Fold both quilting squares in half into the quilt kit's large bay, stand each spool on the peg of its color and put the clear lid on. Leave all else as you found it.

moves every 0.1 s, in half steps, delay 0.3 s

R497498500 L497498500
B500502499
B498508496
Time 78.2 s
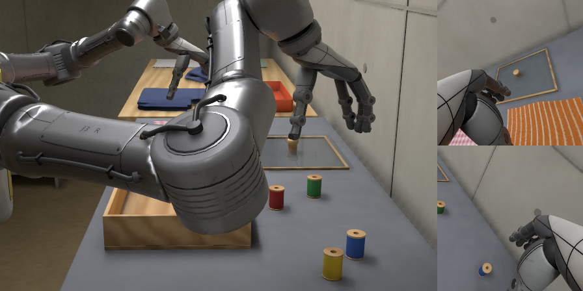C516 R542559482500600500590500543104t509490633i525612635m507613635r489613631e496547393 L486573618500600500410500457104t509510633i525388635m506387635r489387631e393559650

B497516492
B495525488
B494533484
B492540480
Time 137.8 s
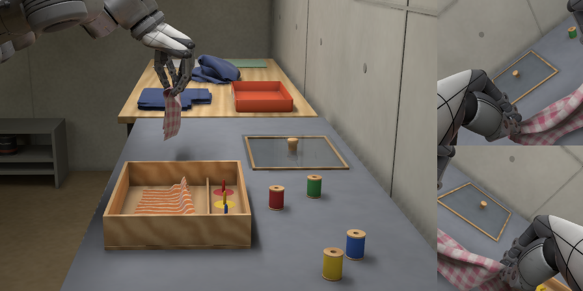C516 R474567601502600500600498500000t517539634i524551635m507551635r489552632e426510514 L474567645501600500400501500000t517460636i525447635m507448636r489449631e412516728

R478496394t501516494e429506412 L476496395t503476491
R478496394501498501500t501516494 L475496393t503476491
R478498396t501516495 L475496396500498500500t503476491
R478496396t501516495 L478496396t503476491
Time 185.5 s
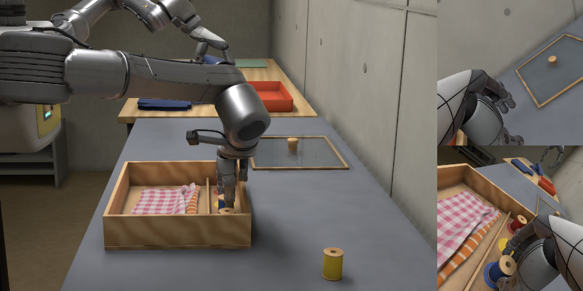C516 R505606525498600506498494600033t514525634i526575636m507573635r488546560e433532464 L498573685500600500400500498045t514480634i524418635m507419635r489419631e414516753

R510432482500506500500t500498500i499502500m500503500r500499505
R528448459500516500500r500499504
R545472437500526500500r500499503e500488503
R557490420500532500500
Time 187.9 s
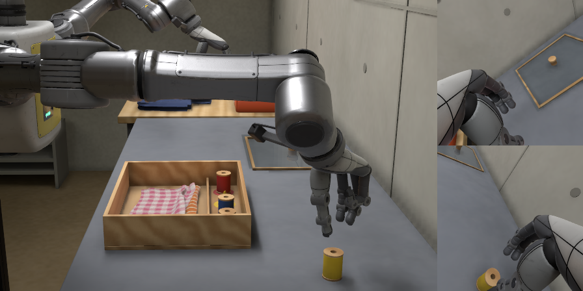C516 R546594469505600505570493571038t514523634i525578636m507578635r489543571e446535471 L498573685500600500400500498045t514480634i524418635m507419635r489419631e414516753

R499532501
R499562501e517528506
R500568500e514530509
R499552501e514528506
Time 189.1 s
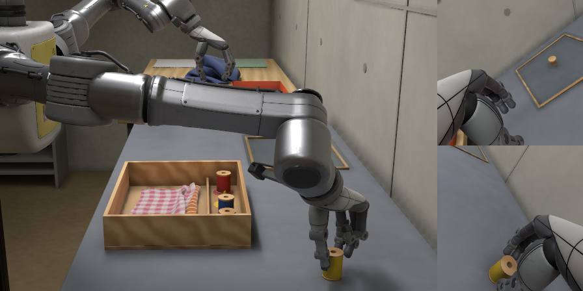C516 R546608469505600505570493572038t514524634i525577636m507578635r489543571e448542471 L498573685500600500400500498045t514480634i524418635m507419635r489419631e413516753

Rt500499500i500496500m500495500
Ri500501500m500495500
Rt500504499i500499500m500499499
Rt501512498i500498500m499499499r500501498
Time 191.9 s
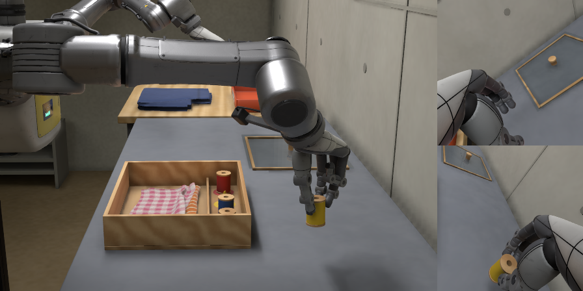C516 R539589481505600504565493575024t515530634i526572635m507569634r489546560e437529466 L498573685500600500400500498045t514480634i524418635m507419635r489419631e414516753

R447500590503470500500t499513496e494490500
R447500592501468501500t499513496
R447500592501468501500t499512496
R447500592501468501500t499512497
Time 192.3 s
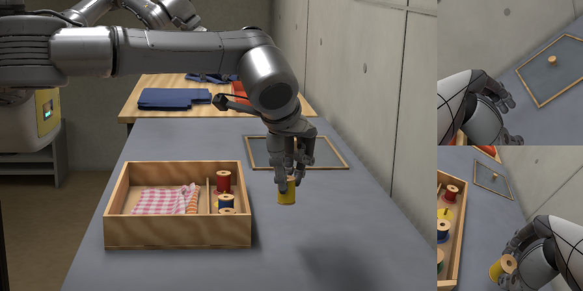C516 R528587499504600506548493587024t515530634i526572635m507569635r489546560e432526464 L498573685500600500400500498045t514480634i524418635m507419635r489419631e414516753

R449500591501468501500t499512497
R449500591501468501500t499512497e518496510
R447500592501468501500t499513497m500497499e522496512
R446500591501470501500t499513497e527500513
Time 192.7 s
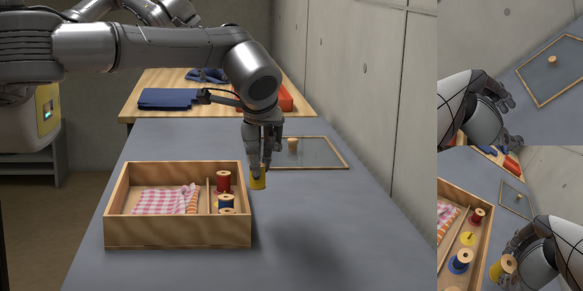C516 R517587519502600506527494596024t515530634i526572635m507569635r489546560e431525464 L498573685500600500400500498045t514480634i524418635m507419635r489419631e414516753

R458502571503476500500t498512497e522502512
R480500534t498512497
Rt498512497
Rt498512497
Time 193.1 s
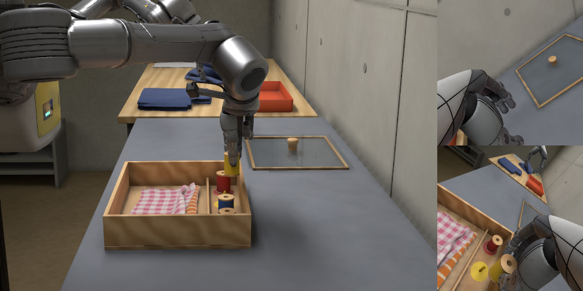C516 R506588538500600506504494600024t515530634i526572635m507569635r489546560e435525466 L498573685500600500400500498045t514480634i524418635m507419635r489419631e414516753

Rt498512497
Rt498512497
Rt498512497
Rt498512497
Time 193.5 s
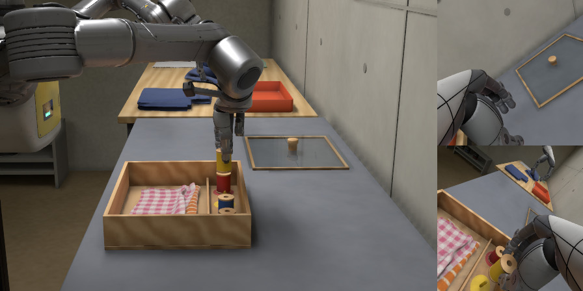C516 R504588543500600507499493600024t515530634i526572635m507569635r489546560e436525467 L498573685500600500400500498045t514480634i524418635m507419635r489419631e414516753

R500500500t498512497
Rt498512497
Rt498512497
Rt498512497
R497502500t498512497
R497530497t498512497
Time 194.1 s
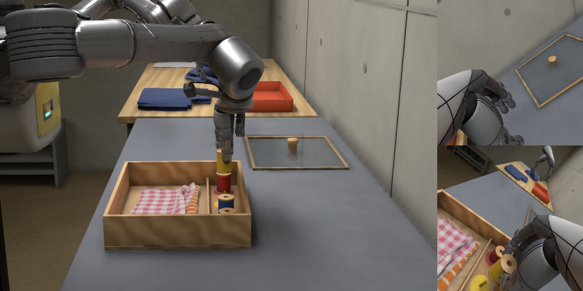C516 R504588543500600507499493600024t515530634i526572635m507569635r489546560e436525467 L498573685500600500400500498045t514480634i524418635m507419635r489419631e414516753

R499558496t498512497
R500560497t497512497
R501544499t497512497
R499538501t497512497
R497538500t497512497
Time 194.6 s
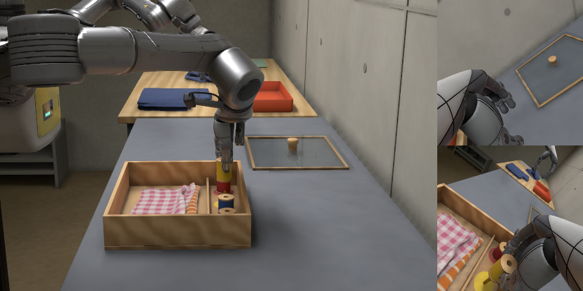C516 R504595542500600507499493600024t515530634i526572635m507569635r489546560e437528467 L498573685500600500400500498045t514480634i524418635m507419635r489419631e414516753

R497524500t497512496
R497508500t497512496
Rt497512497e507498504
Rt497512497
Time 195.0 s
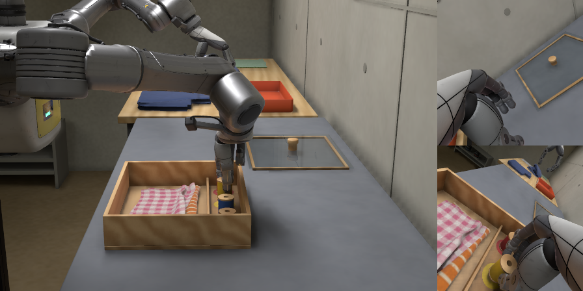C516 R504605542500600507499493600024t515530634i526572635m507569635r489546560e439532467 L498573685500600500400500498045t514480634i524418635m507419635r489419631e414516753

Rt497512497
Rt498509498i499494499m500498500
Rt499503500i500498500m500499500
Rt500499500i500501500m500500499
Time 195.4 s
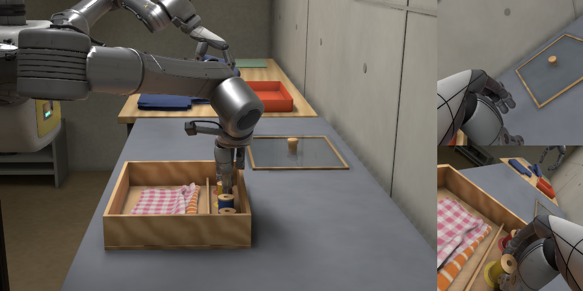C516 R504606542500600507499493600024t515530634i526572635m507569635r489546560e439532467 L498573685500600500400500498045t514480634i524418635m507419635r489419631e414516753

Rm500501500
Ri500501500m500501500
Rt500499500i500501500m500502500
Rt500498500i500502500m500503500
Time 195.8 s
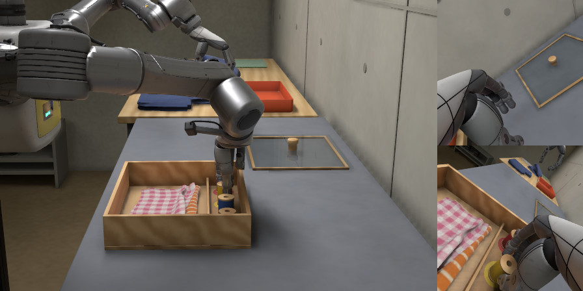C516 R504606542500600507499493600026t515529634i526572636m507569635r489546560e439532467 L498573685500600500400500498045t514480634i524418635m507419635r489419631e414516753

Rm500502500
Rm500503500r500499503
Rr500498506
R499492499m500502500r500497507
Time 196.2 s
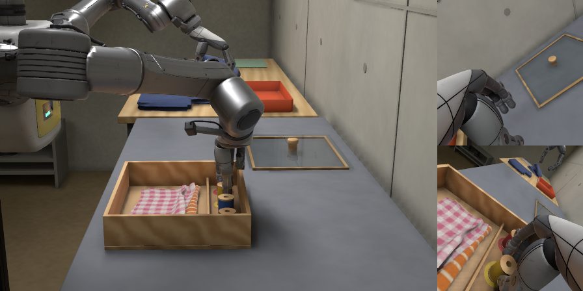C516 R504606542500600507499493600029t515528634i526574635m507572635r489546560e439532467 L498573685500600500400500498045t514480634i524418635m507419635r489419631e414516753

R499464501t500499500r500498507
R501436507t500498500i500502500m500502500
R511440528t499497500i500503500m500503500r500500503
R523460553499504501500e538484528
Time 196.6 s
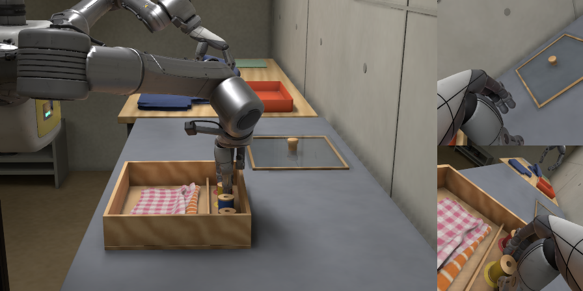C516 R504605542500600507499493600032t515526634i526575635m507575635r489544566e439532467 L498573685500600500400500498045t514480634i524418635m507419635r489419631e414516753

R535480574499506501500r500500501e560492542
R542494587500506500500e567500549
R542500593499506499500e570504555
R542498596499508499500e570504561
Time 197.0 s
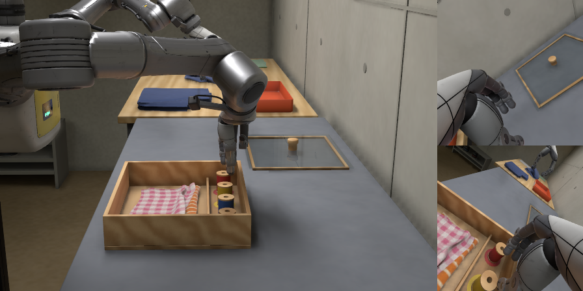C516 R507594548500600507500493600037t514524634i526578635m507577635r489543570e442528470 L498573685500600500400500498045t514480634i524418635m507419635r489419631e414516753

R542496596500508497500e565500565
R542498593500508497500e562496570
R542500593500508497500
R544500594500508497500
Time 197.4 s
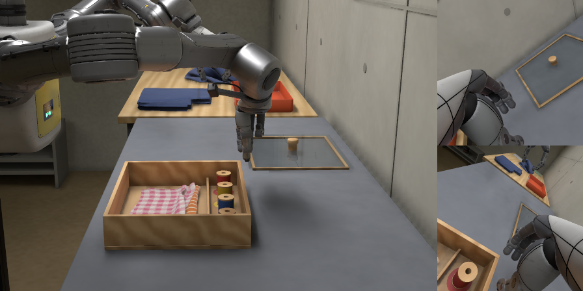C516 R517593568499600506505494600038t514523634i526578635m507578635r489543571e456527481 L498573685500600500400500498045t514480634i524418635m507419635r489419631e414516753

R544498594500508497500
R542498593500508497500e549502586
R542498593500506497500e546502591
R544498594500506497500e542506596
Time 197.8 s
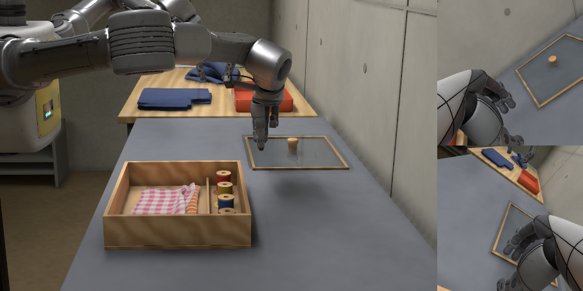C516 R527594588500600505511495599038t514523634i526578635m507578635r489543571e469527497 L498573685500600500400500498045t514480634i524418635m507419635r489419631e414516753

R542500593500508497500e538510597
R544498591500508497500e532514600
R544498591500508497500e528514607
R542500593500508497500
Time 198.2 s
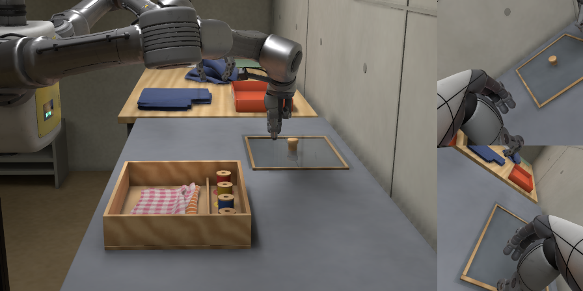C516 R536593609500600504515496599038t514523634i526578635m507578635r489543571e479527516 L498573685500600500400500498045t514480634i524418635m507419635r489419631e413516753

R542498593500508497500
R541498586501508499500
R525500551
R507500516500502497500
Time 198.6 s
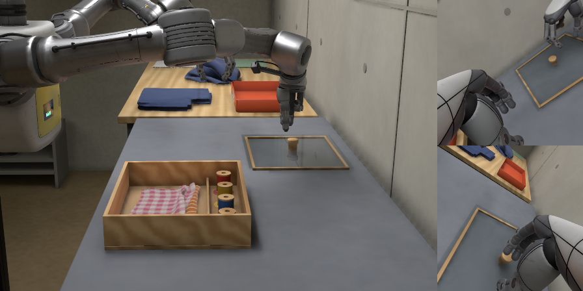C516 R546594629500600503521497598038t514523634i526578635m507578635r489543571e485530539 L498573685500600500400500498045t514480634i524418635m507419635r489419631e414516753

hold
hold
hold
hold
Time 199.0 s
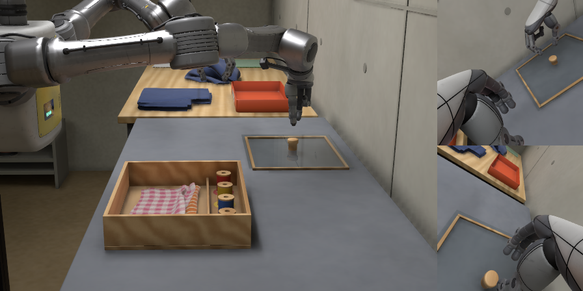C516 R552594642500600503524497597038t514523634i526578635m507578635r489543571e486534554 L498573685500600500400500498045t514480634i524418635m507419635r489419631e414516753

hold
hold
R496498496
hold
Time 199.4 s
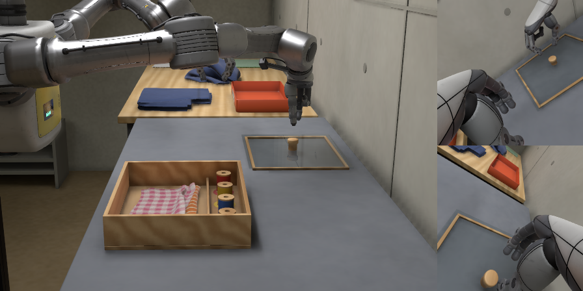C516 R552594641501600503524497597038t514523634i526578635m507578635r489543571e486534554 L498573685500600500400500498045t514480634i524418635m507419635r489419631e414516753

hold
hold
R497528497e501516510
R497556497
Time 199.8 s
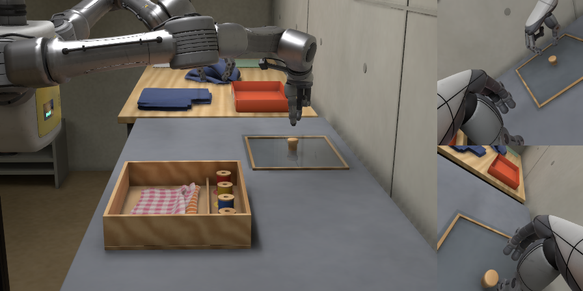C516 R552594641501600503524497597038t514523634i526578635m507578635r489543571e486534554 L498573685500600500400500498045t514480634i524418635m507419635r489419631e414516753

R499560499
R499552499
R496544499
R496536499
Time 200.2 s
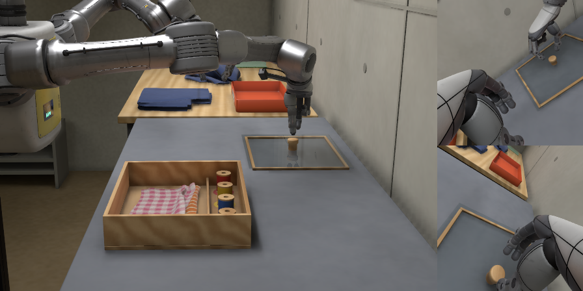C516 R552602641501600503524497597038t514523634i526578635m507578635r489543571e486536554 L498573685500600500400500498045t514480634i524418635m507419635r489419631e414516753

R496522499
hold
R497498497
Rt500501500i500498500m500499500
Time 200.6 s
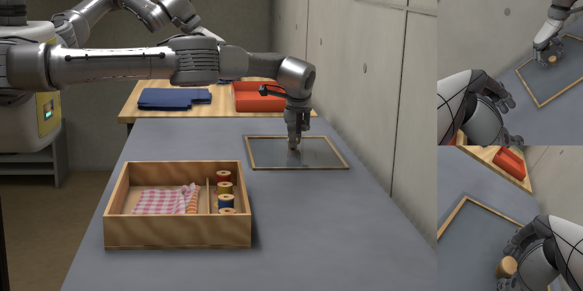C516 R552611641501600503525497597038t514523634i526578635m507578635r489543571e486543555 L498573685500600500400500498045t514480634i524418635m507419635r489419631e414516753

Rt501505500i500495500m500496500
Ri500495500
Ri500495500m500496500
Rt500503500i500495500m500496500
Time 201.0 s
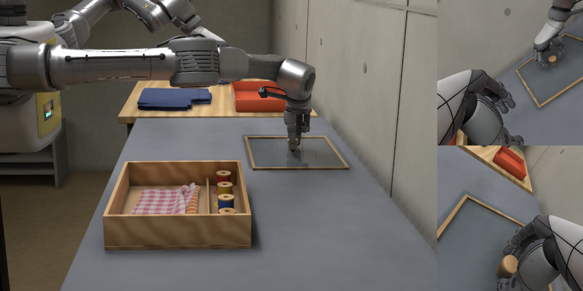C516 R552611641501600503525497597037t514524634i526577635m507577635r489543571e486544555 L498573685500600500400500498045t514480634i524418635m507419635r489419631e413516753

Rt500503500i500495500m500496500
Rt500503500i500495500m500496500
Rt501504500i500495500m500496500
Rt500499500i500495500m500496500
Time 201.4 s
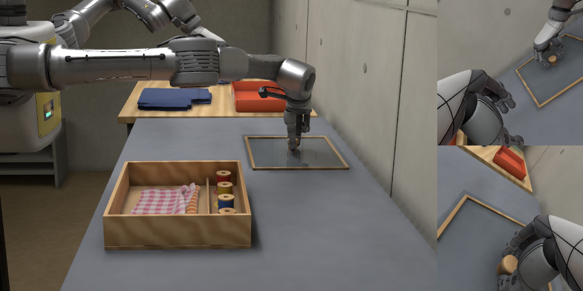C516 R552611641501600503525497597026t515529634i526570636m507572635r489543571e486544555 L498573685500600500400500498045t514480634i524418635m507419635r489419631e414516753

Ri500494500m500496500
Ri499499499m500496500
Ri499500499m500496500
Rm500496500
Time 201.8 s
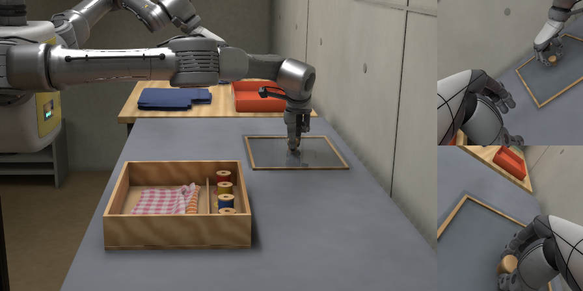C516 R552611641501600503525497597020t515530634i526566636m507567635r489543571e486544555 L498573685500600500400500498045t514480634i524418635m507419635r489419631e414516753

Rt501507499i499495499m500498499
Rt502517496i499490498m500494497r500501498
Rt503526491i498486495m499489494r500500497
Rt502521493i498488495m499491495r500500497
Rt502521493i497487495m499490495r500500497
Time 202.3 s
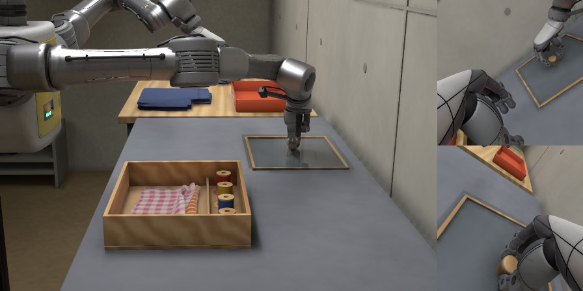C516 R552611641501600503524497597019t515529634i525565635m507564636r489543571e486544555 L498573685500600500400500498045t514480634i524418635m507419635r489419631e414516753

Rt502520494m500490496r500500497
Rt501520494r500500497
Rt501521494r500501497
Rt501521494r500501497
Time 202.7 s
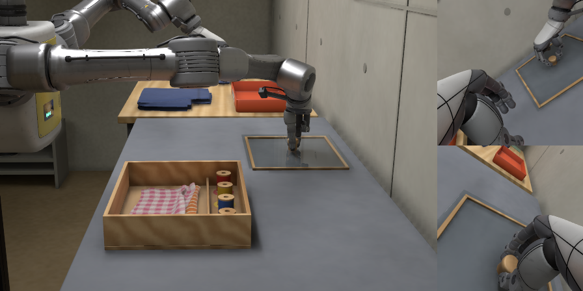C516 R552612641501600503524497597015t516532634i526564635m506563634r489543567e486544555 L498573685500600500400500498045t514480634i524418635m507419635r489419631e414516753

Rt501521494r500501497
R496496496t501521494
Rt501521494r500501498
Rt501521493
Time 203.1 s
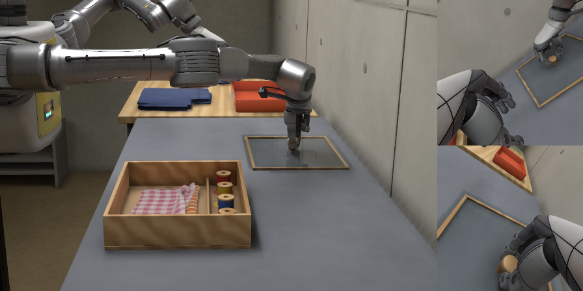C516 R552612641501600503524497597016t515532634i526564635m507563635r489544563e486544555 L498573685500600500400500498045t514480634i524418635m507419635r489419631e414516753

Rt501521493r500502499
Rt501521493
Rt501521493
R496484499t501521493e501494510
R496464499t501521493e498478507
R497438497t501524492i497485495m499489495
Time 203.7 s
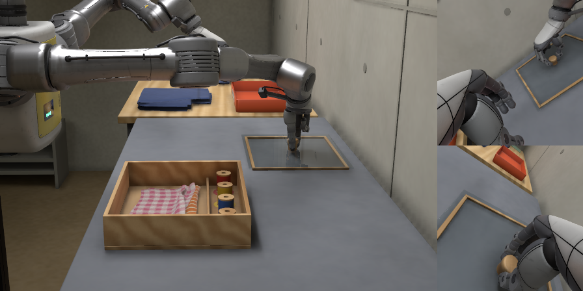C516 R552611641501600503524497597016t516532634i526564636m507563635r489547560e486544554 L498573685500600500400500498045t514480634i524418635m507419635r489419631e414516753

R497418497t502526490i497483494m499488494
R493412493t502529489i497481493m499486493
R489418486t502529489e495456489
R477438464t502529489e494454462
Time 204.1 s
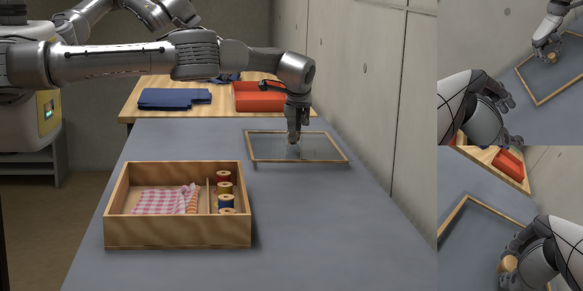C516 R552605641501600503524497597015t516532634i525564636m506563635r489547560e486539554 L498573685500600500400500498045t514480634i524418635m507419635r489419631e414516753

R459464437t502529489m500488494
R444484416t502529489
R438494407t501529489
R437496403t501529489e471472398
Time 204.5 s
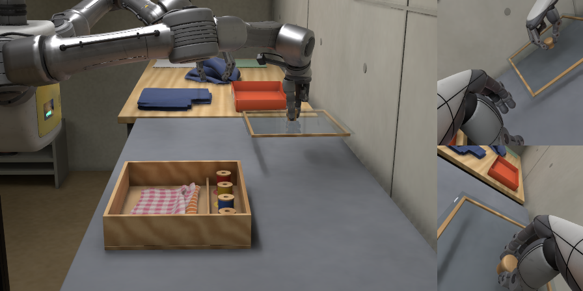C516 R550589638501600503524497597014t516533634i527564636m505562635r489547560e485528548 L498573685500600500400500498045t514480634i524418635m507419635r489419631e414516753

R437498405t501529489e465476403
R437498405t501529489i496481492e461484405
R435500404t501529489e456486409
R437498403t501529489i495481492e451488411
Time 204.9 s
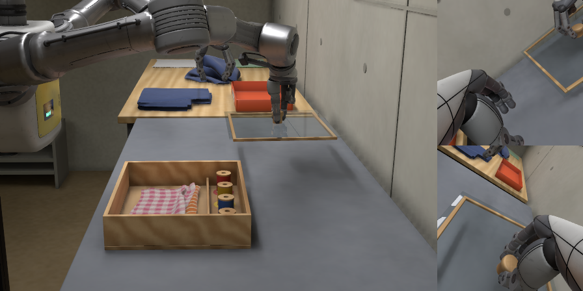C516 R537587619502600503525496597014t516533634i527564636m505562635r489547560e480520524 L498573685500600500400500499045t514480634i524418635m507419635r489419631e413516753

R437498403t501529489e446494413
R437498405t501529489m501489495e442498417
R437500405t501529489e436500420
R437500403t501529489i496480492e431502422
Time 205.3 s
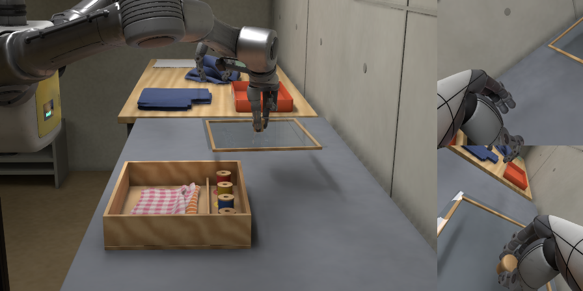C516 R524587598502600504525496597014t516533634i528563636m505562635r489547560e469516503 L498573685500600500400500498045t514480634i524418635m507419635r489419631e413516753

R437500403t501529489e426504427
R437498405t501529489e422506431
R437498405t501529489e416506436
R437500405t501529489e412506440
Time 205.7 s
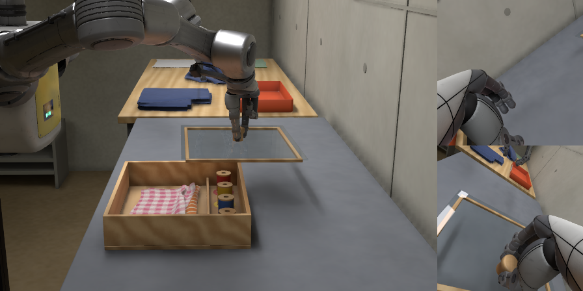C516 R511588578502600504525496597014t516533634i526564636m507562635r489547560e454515484 L498573685500600500400500498045t514480634i524418635m507419635r489419631e413516753

R437500405t501529489e410510447
R439498408t501529489m499489495e410508456
R441502410t501529489e410506464
R448506420t501529489
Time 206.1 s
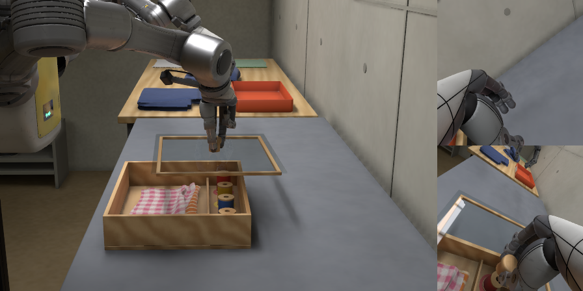C516 R497588558502600504525496597014t516533634i526564636m507562635r489547560e434516469 L498573685500600500400500498045t514480634i524418635m507419635r489419631e413516753

R455512436t501529489
R468510456t501529489i496480491
R486504480t501529489
Rt501528489
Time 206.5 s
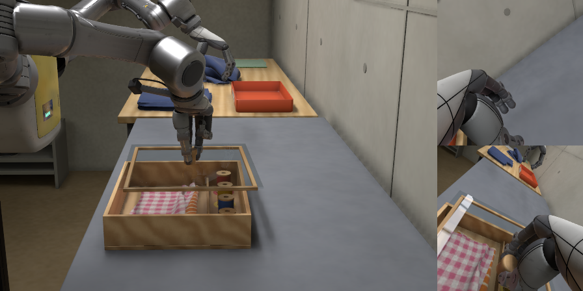C516 R485589539502600504525496597014t516533634i526564636m506562635r489547560e414517460 L498573685500600500400500498045t514480634i524418635m507419635r489419631e414516753

Rt501529489
Rt501529489
Rt501529489
Rt501529489i493480491
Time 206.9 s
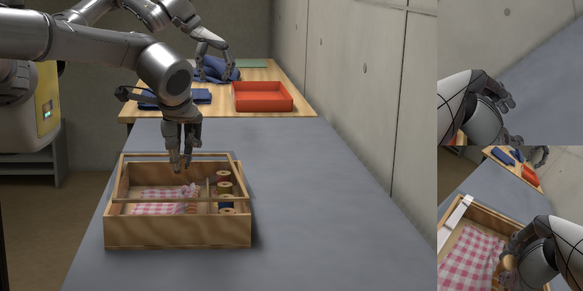C516 R481590533501600504525496597014t516533634i528563636m507562635r489547560e408518459 L498573685500600500400500498045t514480634i524418635m507419635r489419631e414516753

R499498501t501529489m500490495
Rt501529489
Rt501529489i497479491
R499496501t501529488
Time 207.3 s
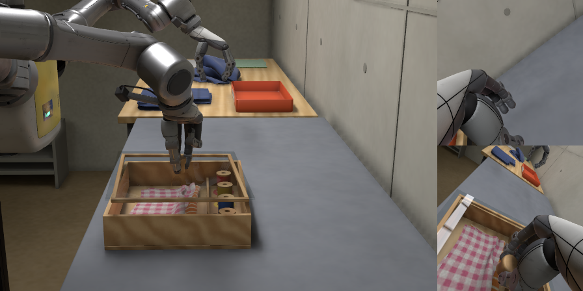C516 R481590533501600503524497597014t516533634i526564636m506562635r489547560e408518459 L498573685500600500400500498045t514480634i524418635m507419635r489419631e414516753

Rt501529488
Rt501529489
R499502499500500503500t501529489
R499508499t501529489
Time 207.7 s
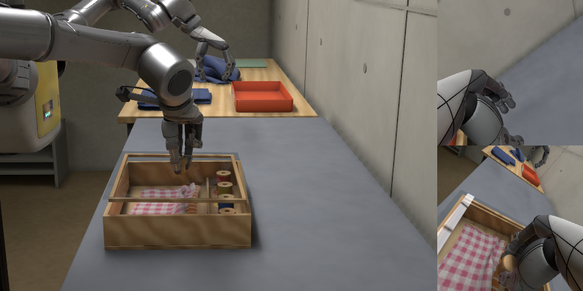C516 R481591533501600503524497597014t516533634i526564636m507562635r489547560e408518459 L498573685500600500400500498045t514480634i524418635m507419635r489419631e414516753

R499512499500502503500t501529489
R499512501t500529489
R500506503t500529489
R501500504t500529489m499490496
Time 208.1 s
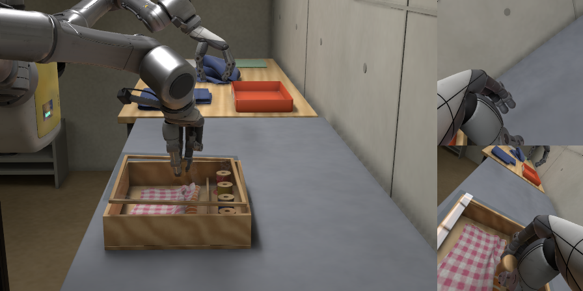C516 R481592533499600503525497597014t516533634i526564636m507562635r489547560e409518459 L498573685500600500400500498045t514480634i524418635m507419635r489419631e414516753

R503498506t500529489
R504500507500500497500t500529489
R501502504501500496500t500529489
R497506500503500494500t500529489m500491496
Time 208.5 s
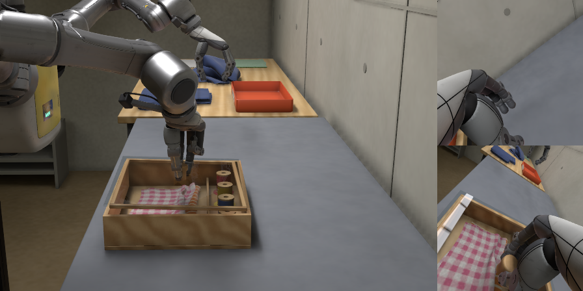C516 R482594533499600503525497597014t516533634i526564636m506562635r489547560e410519459 L498573685500600500400500498045t514480634i524418635m507419635r489419631e414516753

R496508499504500496500t500529489
R497506497504500496500t500529489
R496502499t500529489
R496500499t500529489
